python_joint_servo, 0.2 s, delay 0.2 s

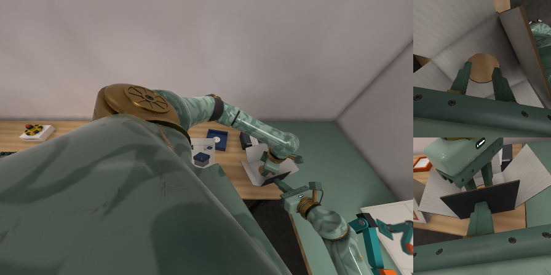R joints 36 11 -66 76 -112 38 -60, 422 125 966, 15 85 -50, 99 -17 0, 0. L joints 55 36 -80 88 87 -91 -156, 437 200 928, 0 0 -100, -82 -57 0, 37. Torso joints 495. Base. Head 63 51. Camera 60 68 1527, 29 56 -78, 89 -46 0
right.servo_j([0.635, 0.198, -1.152, 1.324, -1.952, 0.663, -1.040])
right.gripper.move(0.000)
left.servo_j([0.954, 0.633, -1.400, 1.535, 1.527, -1.597, -2.717])
left.gripper.move(0.037)
torso.move(0.495)
base.move(0.000, 0.000, 0.000)
head.move(1.095, 0.888)

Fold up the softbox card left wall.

right.servo_j([0.645, 0.154, -1.157, 1.277, -1.956, 0.655, -1.040])
left.servo_j([0.955, 0.631, -1.401, 1.535, 1.526, -1.599, -2.713])
left.gripper.move(0.046)
